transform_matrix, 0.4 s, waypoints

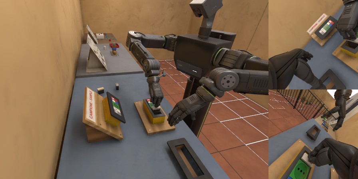R 459 100 105, 0 0 -100, 30 96 0, 0, tips 12 34 104, 19 40 105, 5 41 105, -8 34 52, -17 33 47. L 500 281 172, 0 0 -100, -91 41 0, 81, tips 13 10 103, 18 -89 104, 3 -90 105, -11 -90 102, -24 -88 86. Base. Camera 888 514 539, -49 -71 -51, -84 54 4
right matrix: -0.955 0.296 0.004 0.459 0.296 0.955 -0.002 0.100 -0.004 0.000 -1.000 0.105; gripper: 0.000; thumb: 0.012 0.034 0.104; index: 0.019 0.040 0.105; middle: 0.005 0.041 0.105; ring: -0.008 0.034 0.052; little: -0.017 0.033 0.047
left matrix: -0.408 -0.913 -0.001 0.500 -0.913 0.408 0.000 0.281 0.001 0.001 -1.000 0.172; gripper: 0.081; thumb: 0.013 0.010 0.103; index: 0.018 -0.089 0.104; middle: 0.003 -0.090 0.105; ring: -0.011 -0.090 0.102; little: -0.024 -0.088 0.086
base: 0.000 0.000 0.000

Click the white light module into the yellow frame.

right matrix: -0.955 0.296 0.004 0.460 0.296 0.955 -0.002 0.097 -0.004 0.000 -1.000 0.100; thumb: 0.013 0.038 0.103; index: 0.019 0.039 0.104; middle: 0.005 0.040 0.104; ring: -0.008 0.035 0.051; little: -0.017 0.034 0.046
left matrix: -0.408 -0.913 -0.001 0.500 -0.913 0.408 0.001 0.281 0.000 0.001 -1.000 0.172
